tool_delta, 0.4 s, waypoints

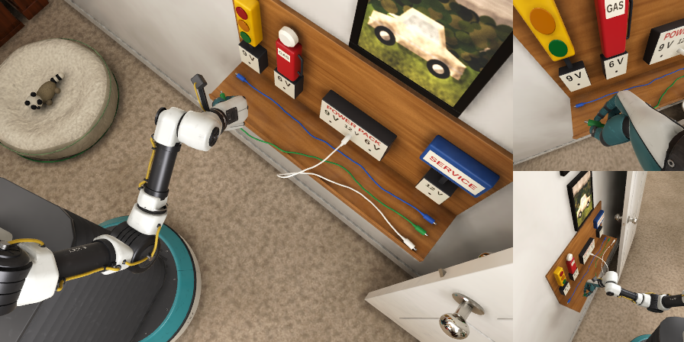R -158 1004 532, -36 72 59, 93 24 28, 1, tips 16 36 124, 16 59 126, 7 45 66, -10 42 58, -21 40 53. Base. Camera 1105, -7 95 32, 100 7 0

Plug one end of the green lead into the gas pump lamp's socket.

R493523460479514546499t501511496i502488497m500500498r499501498l500501498 B500500500
